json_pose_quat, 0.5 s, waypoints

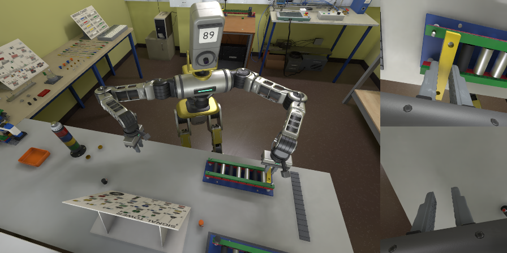R 280 -380 927, 1 0 -100, 91 -41 0, 24. L 519 213 902, 0 -1 -100, -43 -90 1, 17. Base. Camera 848 -193 1665, -66 9 -74, 18 98 -4
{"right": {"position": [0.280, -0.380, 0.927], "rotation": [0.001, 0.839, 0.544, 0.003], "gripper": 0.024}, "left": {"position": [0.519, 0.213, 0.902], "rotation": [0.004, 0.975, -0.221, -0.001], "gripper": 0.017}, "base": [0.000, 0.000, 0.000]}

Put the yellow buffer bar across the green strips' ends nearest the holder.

{"left": {"position": [0.525, 0.222, 0.895], "rotation": [0.000, 0.977, -0.213, 0.003], "gripper": 0.000}}
